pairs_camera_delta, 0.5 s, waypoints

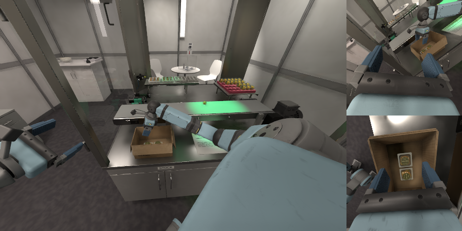R -172 87 731, -38 77 51, -15 -59 79, 77. L -330 64 349, 30 -42 85, 73 68 8, 94. Camera 1318, 0 -82 -57

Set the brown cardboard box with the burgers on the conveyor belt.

R: position x=+37 y=-5 z=+0 rotation rx=+9.2 ry=-9.8 rz=-16.5 grip=-7 | L: position x=+27 y=+39 z=+65 rotation rx=+0.8 ry=-9.0 rz=+7.9
